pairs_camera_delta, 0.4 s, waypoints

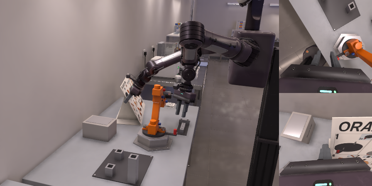R -90 54 1710, -60 77 23, -1 -29 96, 0. L 213 107 1339, -17 97 18, -63 -25 74, 32. Base. Camera 1525, 4 -96 -29

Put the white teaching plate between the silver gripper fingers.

R: position x=+0 y=-3 z=+10 rotation rx=+0.0 ry=+0.4 rz=+0.5 | L: position x=+0 y=+0 z=+0 rotation rx=+0.0 ry=+0.0 rz=+0.1 | base forward=+0 left=+0 turn_left=+0.0
